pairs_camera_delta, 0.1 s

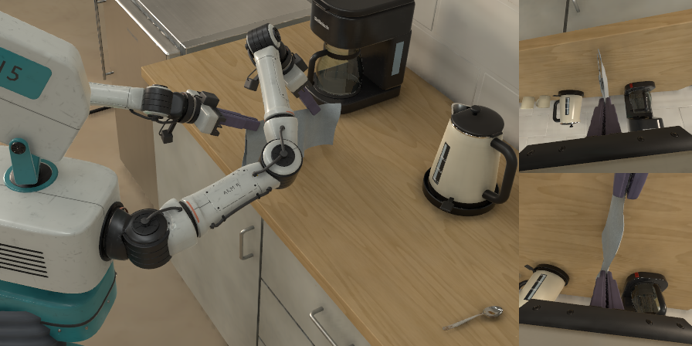R 131 -159 1910, 47 52 71, -44 -56 70, 2. L -17 -116 1855, 79 15 59, -44 -53 73, 3. Camera 2126, 3 -77 -64

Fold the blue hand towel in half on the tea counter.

R: position x=-9 y=+0 z=+24 rotation rx=-0.2 ry=-0.3 rz=-0.6 grip=+1 | L: position x=-10 y=+1 z=+23 rotation rx=-0.8 ry=+0.0 rz=-0.9 grip=+1
